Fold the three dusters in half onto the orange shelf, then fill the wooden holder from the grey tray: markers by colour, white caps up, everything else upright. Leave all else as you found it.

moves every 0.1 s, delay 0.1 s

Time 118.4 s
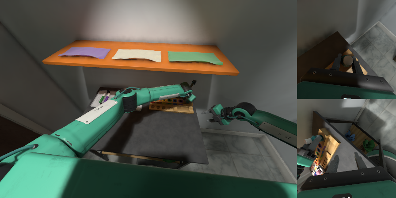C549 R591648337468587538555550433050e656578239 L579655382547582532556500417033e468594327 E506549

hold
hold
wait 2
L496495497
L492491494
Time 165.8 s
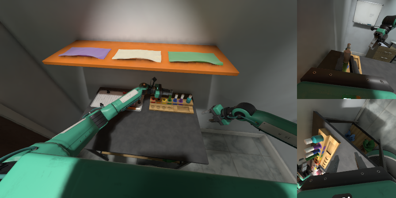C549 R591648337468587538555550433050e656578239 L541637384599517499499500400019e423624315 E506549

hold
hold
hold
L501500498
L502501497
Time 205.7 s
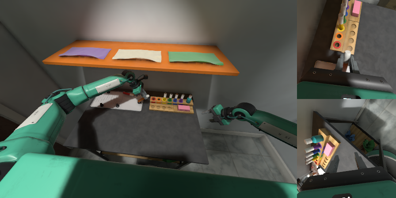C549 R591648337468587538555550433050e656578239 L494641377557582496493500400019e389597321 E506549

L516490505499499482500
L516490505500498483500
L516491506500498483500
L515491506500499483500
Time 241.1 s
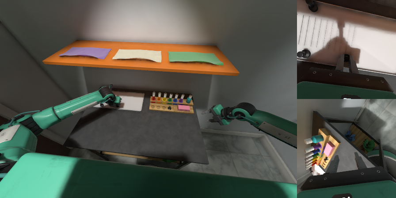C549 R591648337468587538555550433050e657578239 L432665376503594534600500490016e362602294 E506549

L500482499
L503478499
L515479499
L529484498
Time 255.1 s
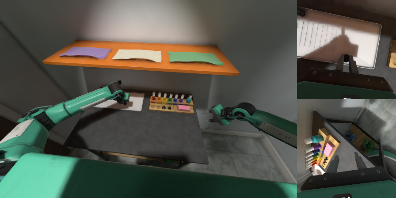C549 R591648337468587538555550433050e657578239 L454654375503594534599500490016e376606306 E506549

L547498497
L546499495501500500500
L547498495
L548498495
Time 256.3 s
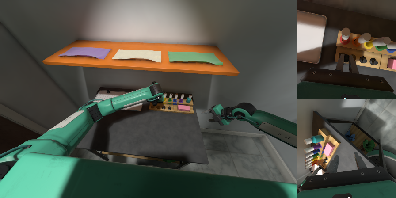C549 R591648337468587538555550433050e656578239 L512655371503594534600501490016e424614323 E506549

L508512499
L502512499
L499510499
L499507499
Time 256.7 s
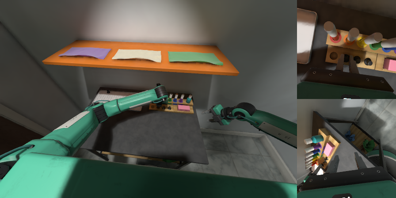C549 R591648337468587538555550433050e656578239 L516659371503594535600500490016e426615322 E506549

hold
L499500500
hold
L499499499
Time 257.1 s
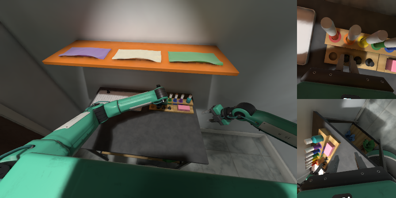C549 R591648337468587538555550433050e656578239 L516661371503594535600500490016e426616322 E506549

hold
hold
L498499499
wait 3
L499500499
L498501498
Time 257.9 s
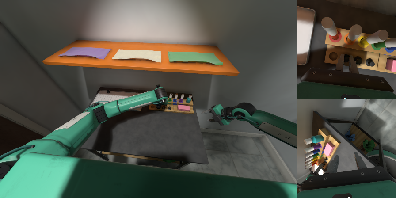C549 R591648337468587538555550433050e656578239 L516661371503594535600500490016e426616322 E506549

L498502498
L499502498
L499502499
L499502499
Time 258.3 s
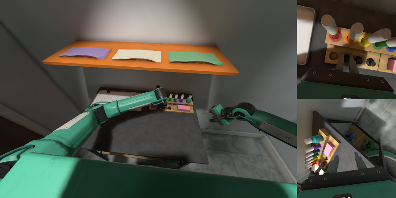C549 R591648337468587538555550433050e656578239 L516662371503594535600500490016e426616321 E506549

L499502499
L499502499
L499502499
L499502499
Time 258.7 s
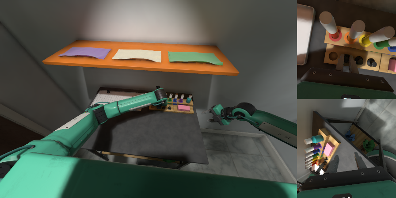C549 R591648337468587538555550433050e656578239 L516664371503594535600500490016e426617321 E506549

L499503499
L499499499
hold
hold
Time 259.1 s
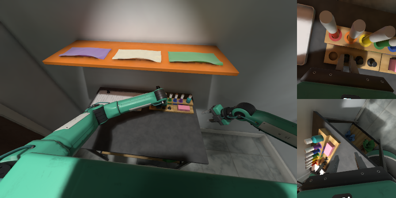C549 R591648337468587538555550433050e656578239 L516663371503594535600500490016e426617321 E506549

hold
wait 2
L499499499500500500515
L499499500500500500512
hold
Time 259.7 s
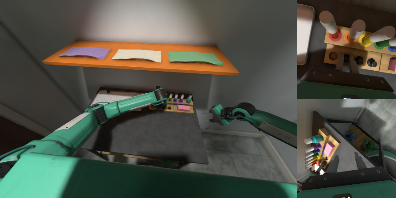C549 R591648337468587538555550433050e656578239 L515664371503594535600500490028e426617321 E506549

hold
L500499499
hold
hold
hold
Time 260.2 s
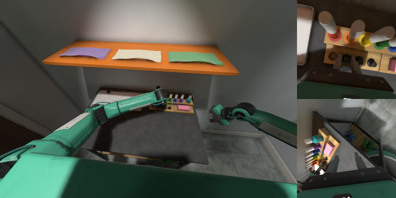C549 R591648337468587538555550433050e656578239 L516664371503594535600500490028e426617321 E506549

L498494498
L498489497
L498482497
L495479497499500500500
L482480500
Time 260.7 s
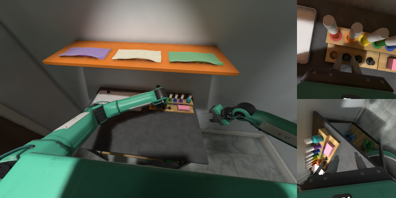C549 R591648337468587538555550433050e656578239 L515658370503594535599500490028e425615322 E506549

L466486504499500500505
L454492508
L450496509
L448499509
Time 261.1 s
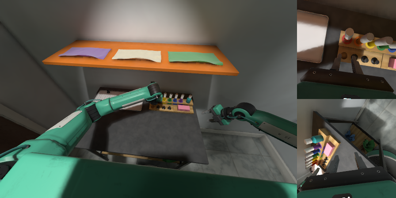C549 R591648337468587538555550433050e656578239 L501654372503594534599500490033e410612321 E506549

L447499509
L447499511
L448498514500500500503
L449498517
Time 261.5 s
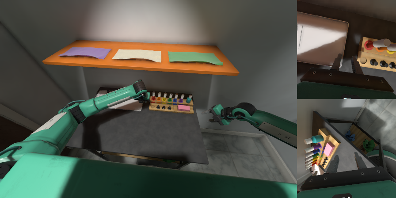C549 R591648337468587538555550433050e656578239 L480653377503594533599500490034e393609316 E506549

L450498518500500500496
L451498520
L451499521
L453500523
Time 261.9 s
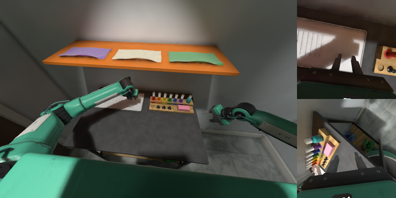C549 R591648337468587538555550433050e656578239 L459653385503594533599500490032e381605311 E506549

L454500525
L455500525
L454499525
L453500526
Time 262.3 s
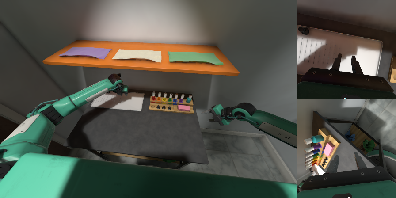C549 R591648337468587538555550433050e657578239 L440653395503594533599500490032e375601308 E506549

L454501527
L453501526
L453500524
L454501524
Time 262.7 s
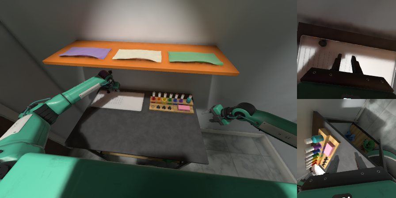C549 R591648337468587538555550433050e657578239 L421654407504594533599500490032e372598307 E506549

L457502523
L466505516
L476508508
L485508502
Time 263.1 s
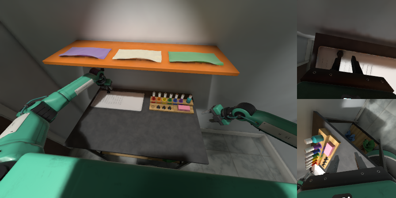C549 R591648337468587538555550433050e657578239 L405656415504594533599500490032e373597308 E506549

L491506500
hold
L499501499
hold
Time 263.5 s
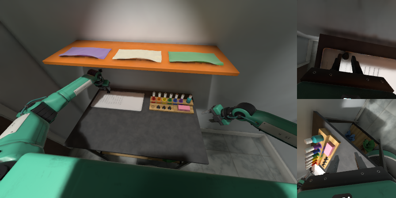C549 R591648337468587538555550433050e657578239 L402658415503594533599500490032e372597308 E506549

hold
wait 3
L501498499
hold
hold
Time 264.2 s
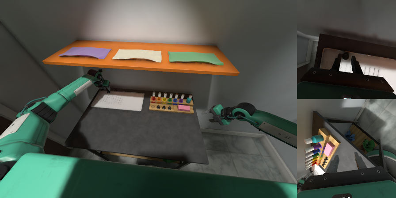C549 R591648337468587538555550433050e657578239 L402658415503594533599500490032e373597308 E506549

hold
L499502499
L499506500501500500503
L499510500
L499511499500500499496
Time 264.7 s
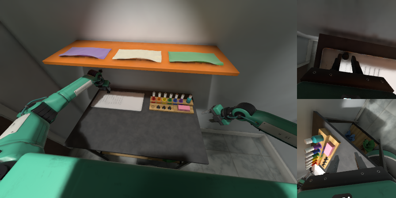C549 R591648337468587538555550433050e657578239 L402660415503594534599500490035e373598308 E506549

L499510499
L499507499
L499504499
hold
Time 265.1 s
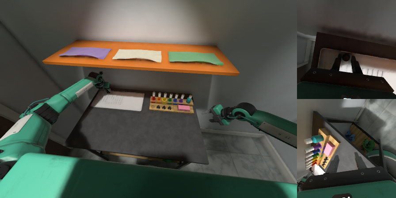C549 R591648337468587538555550433050e657578239 L402664415504594534599499490031e374600308 E506549

L500499499
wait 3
L500499499501500500496
hold
hold
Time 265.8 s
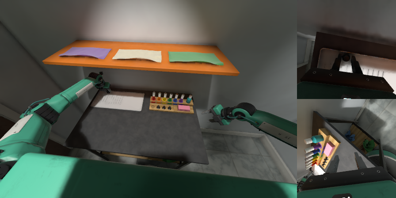C549 R591648337468587538555550433050e657578239 L402664415504594534599499490027e374600308 E506549

L499499499500500500496
hold
L500499499500500500496
hold
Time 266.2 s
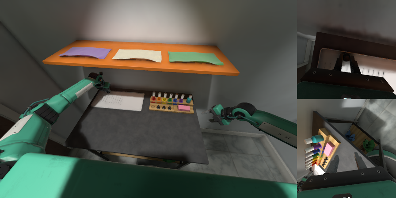C549 R591648337468587538555550433050e657578239 L401664415504594534599499490019e374600308 E506549

L500499499500500500496
hold
L500499499500500500496
hold
hold
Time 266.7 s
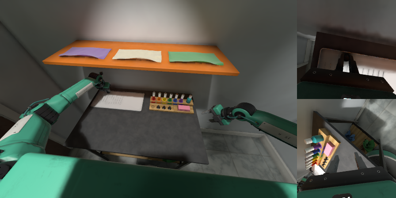C549 R591648337468587538555550433050e657578239 L402664415504594534599500490016e374600308 E506549

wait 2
L500494499
L500489499
L500482498
L502480497
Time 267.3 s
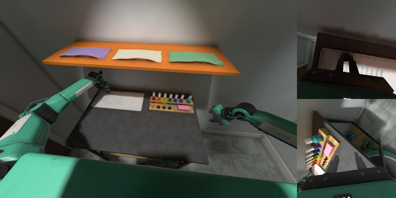C549 R591648337468587538555550433050e657578239 L402661415504594534599500490016e373598307 E506549

L512480492
L523483486
L534489480
L541495476
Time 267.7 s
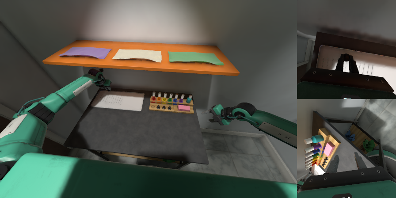C549 R591648337468587538555550433050e657578239 L410654410504594534600500490016e370597306 E506549

L544498475
L543498476
L543498477
L543498477
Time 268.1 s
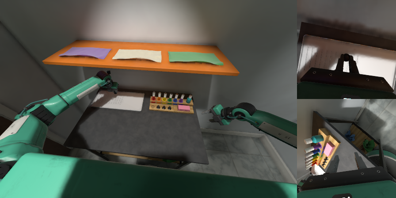C549 R591648337468587538555550433050e657578239 L428654401504594534599500490016e372600306 E506549

L543497479
L543498479
L543498478
L542499477
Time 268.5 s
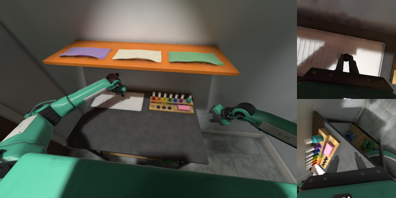C549 R591648337468587538555550433050e657578239 L447653392504594534599500490016e377603309 E506549

L543499477
L544500478
L545499479
L545499480
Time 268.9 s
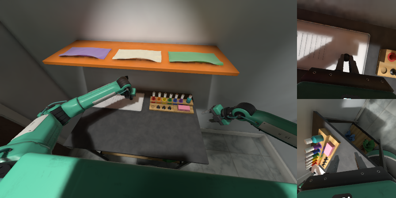C549 R591648337468587538555550433050e656578239 L465653383504594534599500490016e386607312 E506549

L545499481
L544500482
L545500484
L547499487
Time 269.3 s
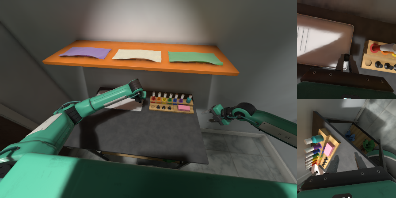C549 R591648337468587538555550433050e656578239 L484653376504594534599500490016e398611317 E506549

L548500488
L546501489
L535505491
L521510494
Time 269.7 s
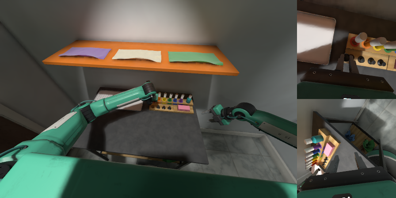C549 R591648337468587538555550433050e656578239 L502654372503594534599500490016e413614321 E506549

L508513496
L502512498
L500510499
L500508500
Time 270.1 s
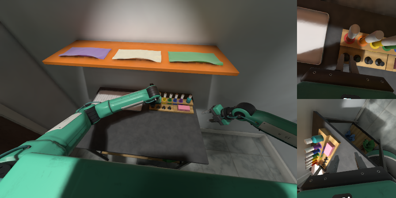C549 R591648337468587538555550433050e656578239 L505659372504594534599500490016e416616320 E506549

L499504499
hold
hold
hold
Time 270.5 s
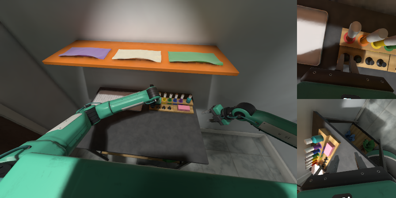C549 R591648337468587538555550433050e656578239 L505661372504594534599500490016e416616320 E506549

hold
hold
L499499500
hold
hold
L499499499
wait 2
L498500499
L498501499
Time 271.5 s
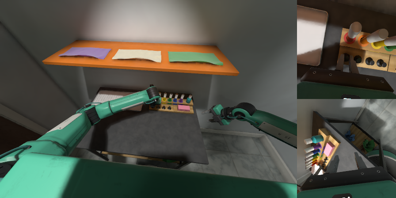C549 R591648337468587538555550433050e656578239 L505661372504594534599500490016e416616320 E506549

L498502499
L498502498
L499502498
L500501499
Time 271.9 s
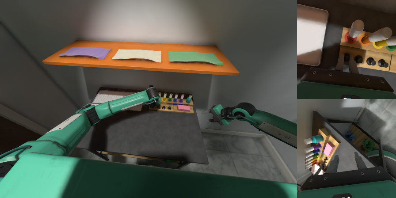C549 R591648337468587538555550433050e656578239 L504662371504594534599500490016e415617319 E506549

L500502499
L499502499
L499502499
L499502500
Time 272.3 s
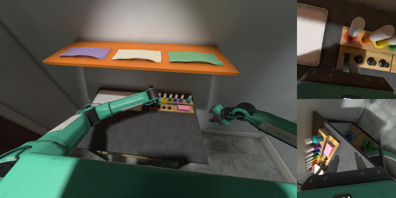C549 R591648337468587538555550433050e656578239 L504663371504594534599500490016e415617319 E506549

L499502499
L499503499
L499499499
hold
